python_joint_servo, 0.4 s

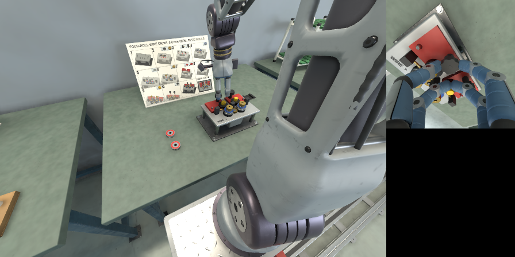R joints 16 8 118 -11 57 21, 705 -155 132, -8 -15 -99, 86 -50 0, 23, tips 18 -20 146, 18 19 146, -18 7 142, -18 -6 142. Torso joints 292. Base. Head -24 48. Camera 316 158 443, 61 -27 -74, -41 -91 0
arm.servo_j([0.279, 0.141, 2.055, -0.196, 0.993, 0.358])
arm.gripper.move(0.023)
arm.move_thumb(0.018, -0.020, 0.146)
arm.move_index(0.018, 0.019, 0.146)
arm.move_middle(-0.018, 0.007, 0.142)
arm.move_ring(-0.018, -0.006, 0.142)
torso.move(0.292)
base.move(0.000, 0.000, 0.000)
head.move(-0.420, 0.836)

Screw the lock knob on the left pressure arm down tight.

arm.servo_j([0.318, 0.177, 2.006, -0.066, 1.110, 1.245])
arm.gripper.move(0.009)
arm.move_thumb(0.018, -0.008, 0.142)
arm.move_index(0.018, 0.001, 0.139)
arm.move_middle(-0.018, 0.005, 0.141)
arm.move_ring(-0.018, -0.004, 0.141)
head.move(-0.423, 0.836)
